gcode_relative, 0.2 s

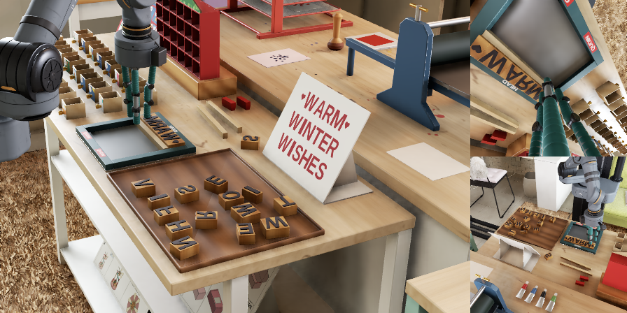R 449 149 43, 0 9 -100, -100 -2 0, 29. Base. Camera -115 -1456 766, 41 80 -44, 89 -45 1

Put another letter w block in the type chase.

G91 G1 X0.4 Y-1.6 Z5.0
